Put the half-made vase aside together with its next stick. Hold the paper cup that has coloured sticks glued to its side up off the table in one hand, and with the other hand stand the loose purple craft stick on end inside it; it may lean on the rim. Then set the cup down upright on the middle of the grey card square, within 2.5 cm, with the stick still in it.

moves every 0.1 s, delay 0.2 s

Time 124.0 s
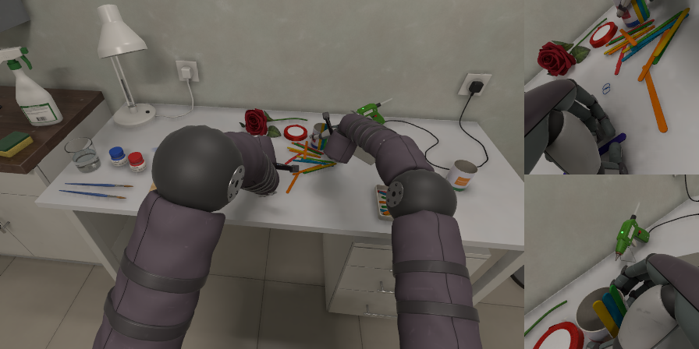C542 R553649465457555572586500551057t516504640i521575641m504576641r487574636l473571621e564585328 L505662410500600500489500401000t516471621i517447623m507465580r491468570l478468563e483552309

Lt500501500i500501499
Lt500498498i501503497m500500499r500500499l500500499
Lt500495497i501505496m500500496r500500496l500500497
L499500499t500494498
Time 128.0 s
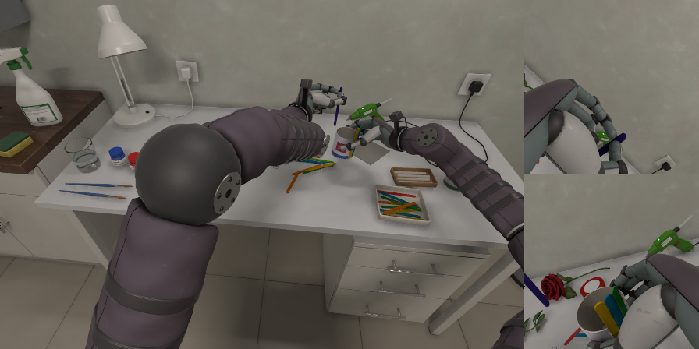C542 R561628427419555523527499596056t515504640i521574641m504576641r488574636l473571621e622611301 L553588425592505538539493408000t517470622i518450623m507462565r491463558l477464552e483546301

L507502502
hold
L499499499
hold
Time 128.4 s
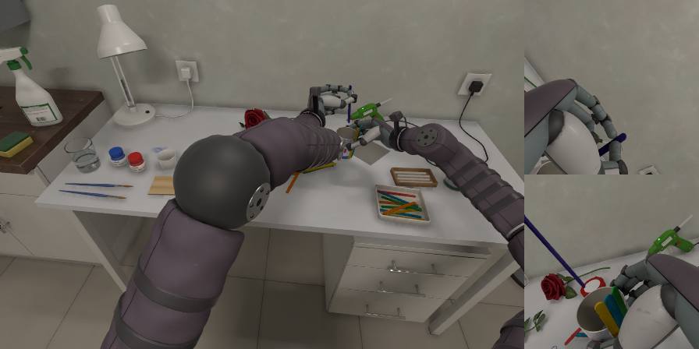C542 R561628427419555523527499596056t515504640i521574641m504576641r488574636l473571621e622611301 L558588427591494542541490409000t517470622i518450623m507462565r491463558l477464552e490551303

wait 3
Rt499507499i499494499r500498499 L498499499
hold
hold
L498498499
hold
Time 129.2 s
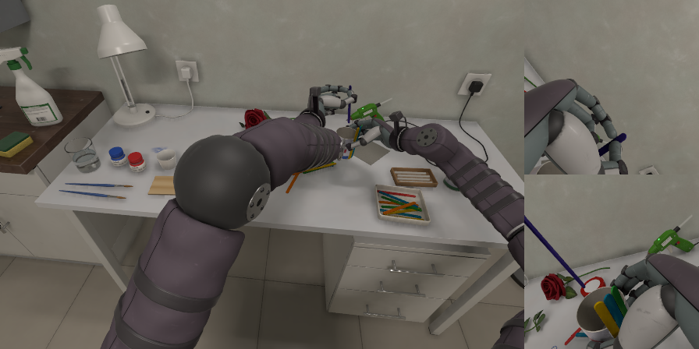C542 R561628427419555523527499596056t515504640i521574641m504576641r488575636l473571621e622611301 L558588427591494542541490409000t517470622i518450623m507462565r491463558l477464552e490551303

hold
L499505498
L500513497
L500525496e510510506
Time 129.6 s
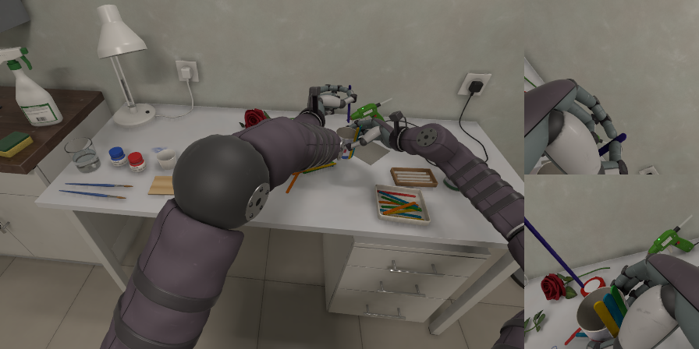C542 R561628427419555523527499596056t515504640i520575641m504576641r488575636l473571621e622611301 L558588427591494542541490409000t517470622i518450623m507462565r491463558l477464552e490551303

L501534496
L501540496501500500500
L500541498
L499538499
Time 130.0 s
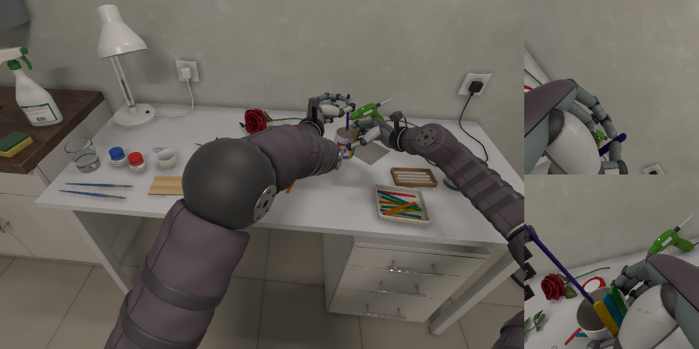C542 R561628427419555523527499596056t515504640i520575641m504576641r488575636l473571621e622611301 L558596426591494542541490409000t517470622i518450623m507462565r491463558l477464552e493554305

L499531499
L499523499
L498516499e507510505
L499510499
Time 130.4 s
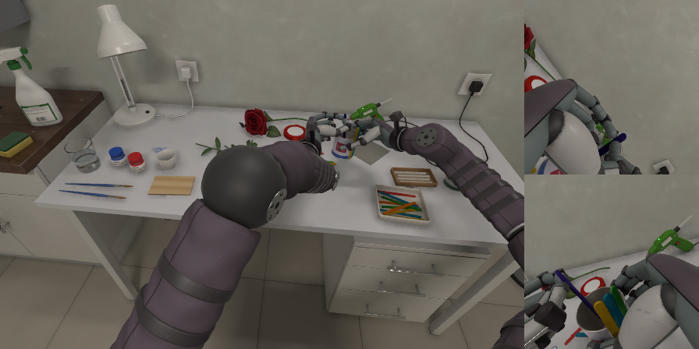C542 R561628427419555523527499596056t515504640i520575641m504576641r488575636l473571621e622611301 L559610426591494542541490409000t517470622i518450623m507462565r491463558l477464552e496560310

L499505499
L499501499
Lt501496498i500504498
Lt500499499i500501499
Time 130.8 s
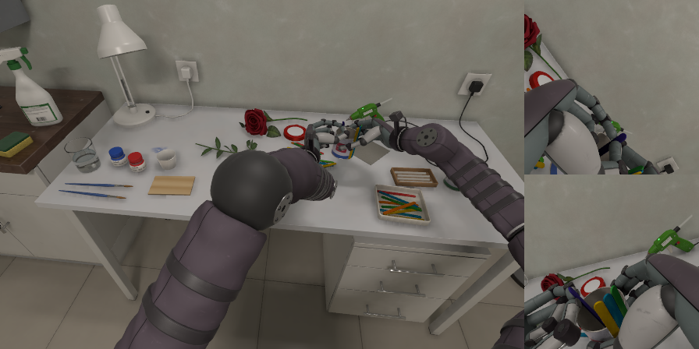C542 R561628427419555523527499596056t515504640i520575641m504576641r488575636l473571621e622611301 L559615426591493541541490409000t517470622i518450623m507462565r491463558l477464552e497562311

Lt500501500i500499500
L499499499t499504500i500497500
Lt499506500i500495500
Lt499508500i499489499m500502506r500502505l501502504
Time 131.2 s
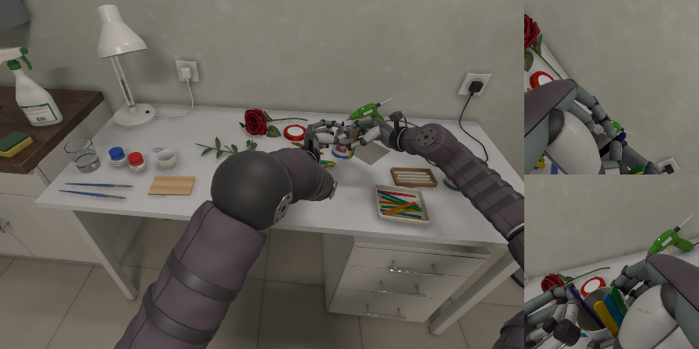C542 R561628427419555523527499596056t515504640i520575641m504576641r488575636l473571621e622611301 L558615426591494542541490409000t517470621i517449623m507462565r491463558l477464552e497562311

Lm500503509r500504508l501504507
Lm500503509r500504508l501503507
Li499498500m500500507r500502506l500501506
Lm500499505r500500504
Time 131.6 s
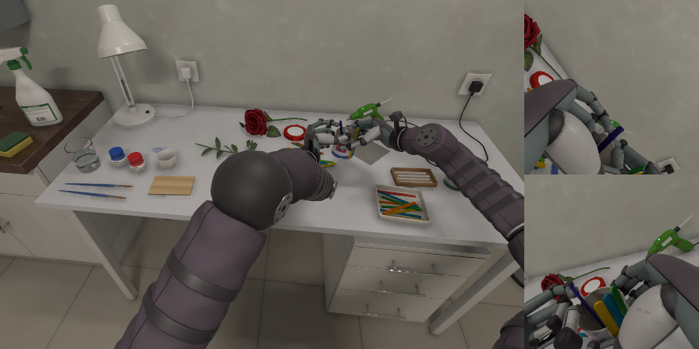C542 R561628427419555523527499596056t515504640i520575641m504576641r488575636l473571621e622611301 L558615426591494542541490409011t516478621i517440623m507464569r491465561l477466554e497562311

Lr500500503l500500502
hold
hold
L499495499m500500501
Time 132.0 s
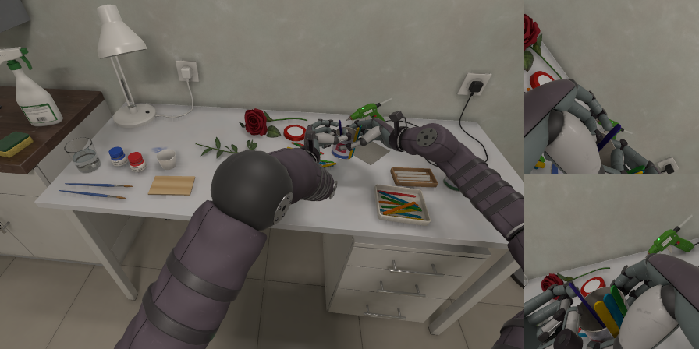C542 R561628427419555523527499596056t515504640i520575641m504576641r488575636l473571621e622611301 L558615426591494542541490409013t516479621i516437622m507465579r491468570l478468562e497562311

L498490499
L495483496
R500499500500501500500 L490478492
R504499503500503500500 L479475484
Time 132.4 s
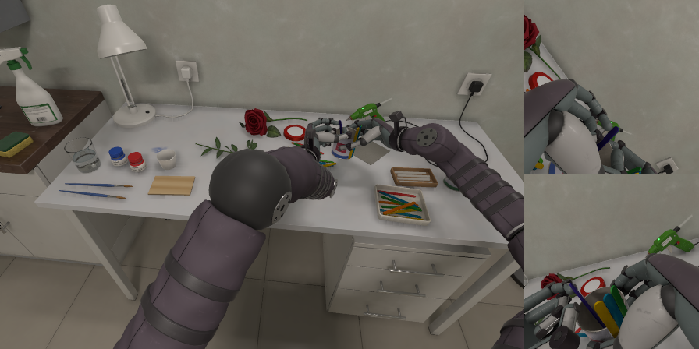C542 R561628427419555523527499596056t515504640i520575641m504576641r488575636l473571621e622611301 L558614426591494542541490409013t516479621i516437622m507465580r491468570l478468562e497562311

R509499508500507500500 L468473476t499506500i499494500
R519499517500512500500 L456476467t499514507i499482512e467465477
R528500525500518500500 L449479462t500520516i500477517e461465475
R537504534500523500500 L448483462t500528516i501469513e460469476
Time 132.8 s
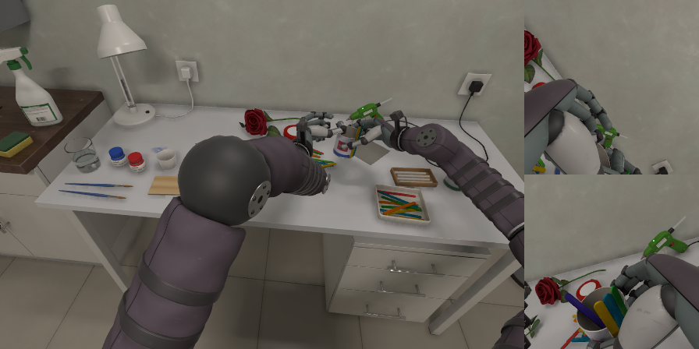C542 R564628429421554527532500595056t515504640i520575641m504576641r488575636l473571621e622610301 L550605420591494542541490409020t515483622i515433623m507465580r491468570l478468562e490553306

R542506539500527499500 L453486465t503529507i501472505
R544512541500527499500 L465490473t500519500i500482501
R543518540500526500500e471480525 L476493482
R537527534500521500500e472492525 L487496490t498504499
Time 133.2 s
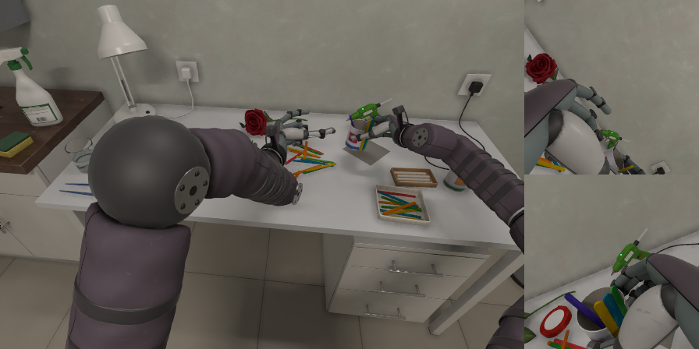C542 R578630443431555548557500582056t515504640i520575641m504576641r488575636l473571621e618603304 L533599407591494542541490409074t517518639i515394640m507465580r491468570l478468562e477542297

R529531527501516499500e476503523
R519532518501511499500
R511529511500507499500
R504522505
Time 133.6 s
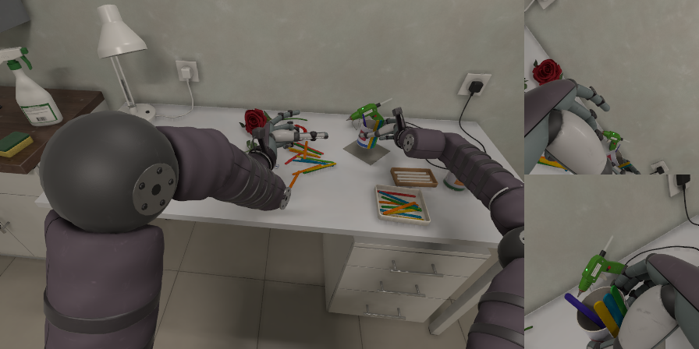C542 R591640455445555563575500566056t515504640i520575641m504576641r488575636l473571621e610600312 L529598403591494542541490409082t515524637i515390640m507465580r491468570l478468562e471539293

R502515501
R499509499
R499505499
hold
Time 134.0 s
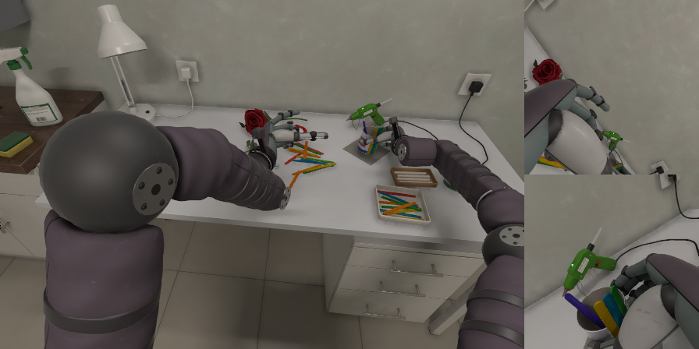C542 R594648458447555565578500563056t515504640i520575641m504576641r488575636l473571621e607603315 L529598403591494542541490409082t515524637i515390640m507465580r491468570l478468562e471539293

Ri500494499m501496499r500499500
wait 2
Rt499503500i500497500m500498500r500499500
Rt499500500i499500500m499500500r500499500
Rt500498500i500502500m500502500r500502500l500502500
Rt500496500i500504500m500504500r500505500l500505500
Rt500491499i500511500m500510500r500510500l500516500
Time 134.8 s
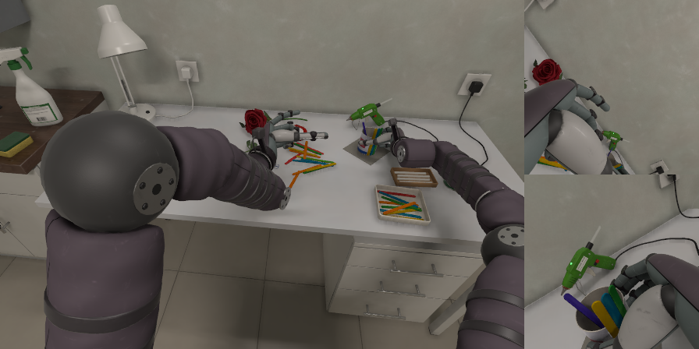C542 R594649458448555565578500563058t516503640i520575641m504577641r488575636l473571621e606604315 L529598403591494542541490409082t515524637i515390640m507465580r491468570l478468562e471539293

Rt499493499i500511500r500511500l500515500
Rt499498500i500507500l500512499
Rt499501500
R500497498t500489500i500512500m500513500r500513500l500514500
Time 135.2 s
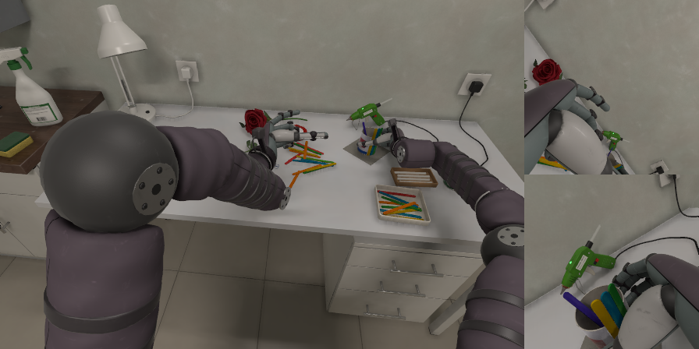C542 R594649458448555565578500563077t515494640i521587641m504587641r488587636l473587621e606604315 L529598403591494542541490409082t515524637i515390640m507465580r491468570l478468562e471539293

R502496496t500485500i500516500m500516500r500516500l500517500
R505492491t500492499i500509499m500509499r500509500l500508500
R509488486t500490497i500511499m500511499r500511500l500505499
R513481480i500508500m500508500l500504499
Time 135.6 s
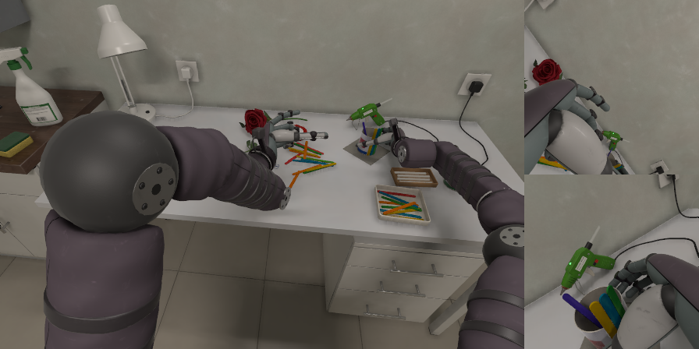C542 R594649457448555565578500563103t515483639i521601641m504601641r488601636l473606620e607604315 L529598403591494542541490409082t515524637i515390640m507465580r491468570l478468562e471539293

R518473475
R521465471t500499500l500503499
R523460468
R522458469
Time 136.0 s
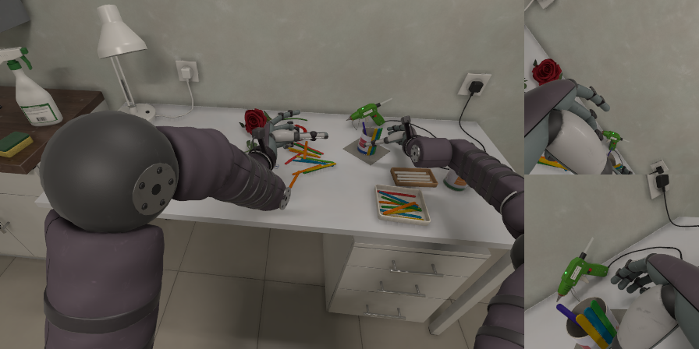C542 R600641450448555565578500562114t515475637i521610641m504609641r488610636l472608620e612597309 L529598403591494542541490409082t515524637i515390640m507465580r491468570l478468562e471539293

R519460472
R515467478
R510476484
R506486490
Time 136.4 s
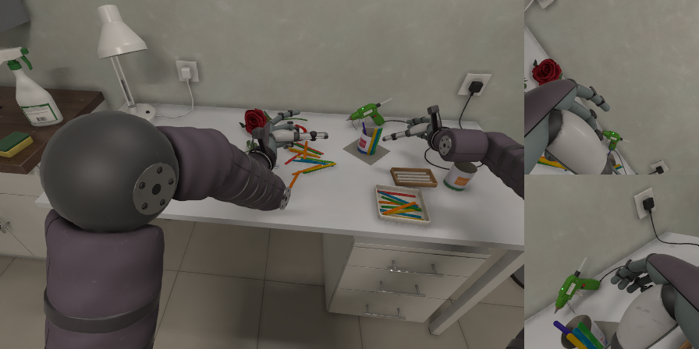C542 R608627440448555565578500562114t515475637i521610641m504609641r488610636l472611618e619589298 L529598403591494542541490409082t515524637i515390640m507465580r491468570l478468562e471539293

R502492495
hold
hold
hold
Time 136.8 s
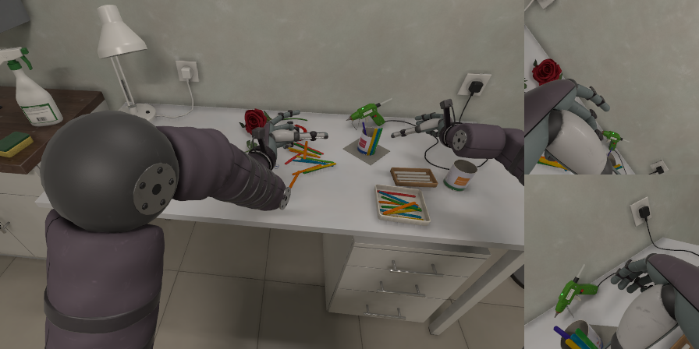C542 R611623437448555565578500562114t515475637i521610641m504609641r488610636l472611618e621587293 L529598403591494542541490409082t515524637i515390640m507465580r491468570l478468562e471539294

hold
hold
R499499499
hold
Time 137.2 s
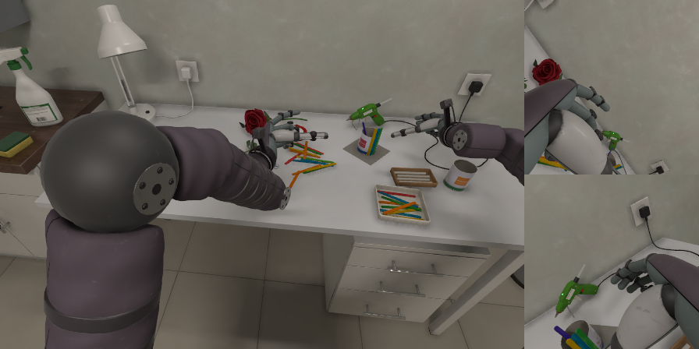C542 R610623437448555565578500563114t515475637i521610641m504609641r488610636l472611618e621587293 L529598403591494542541490409082t515524637i515390640m507465580r491468570l478468562e471539293

hold
hold
hold
hold
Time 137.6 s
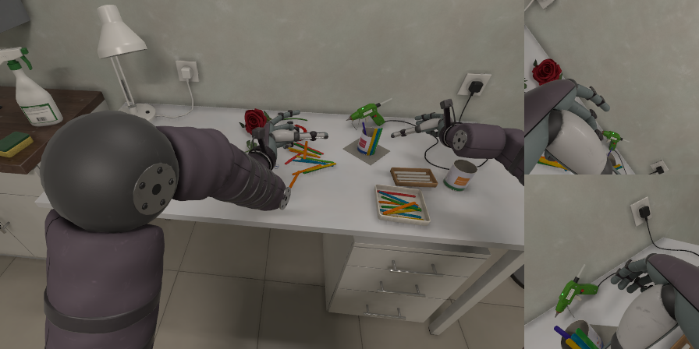C542 R610623437448555565578500563114t515475637i521610641m504609641r488610636l472611618e621587293 L529598403591494542541490409082t515524637i515390640m507465580r491468570l478468562e471539293

done
